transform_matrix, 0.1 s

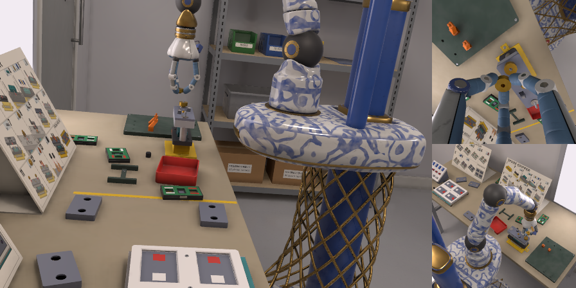R 369 -141 164, 0 -1 -100, -36 93 -1, 20, tips 0 -19 146, 15 9 146, -15 8 146. Base. Camera 570 1261 426, -22 -93 -29, -97 20 12
matrix: -0.931 -0.365 0.001 0.369 -0.365 0.931 -0.010 -0.141 0.002 -0.010 -1.000 0.164; gripper: 0.020; thumb: 0.000 -0.019 0.146; index: 0.015 0.009 0.146; middle: -0.015 0.008 0.146
base: 0.000 0.000 0.000

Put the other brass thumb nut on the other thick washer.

matrix: -0.733 -0.680 -0.002 0.367 -0.680 0.733 -0.002 -0.112 0.003 -0.001 -1.000 0.163; gripper: 0.005; thumb: 0.000 -0.011 0.142; index: 0.005 0.002 0.141; middle: -0.005 0.003 0.141
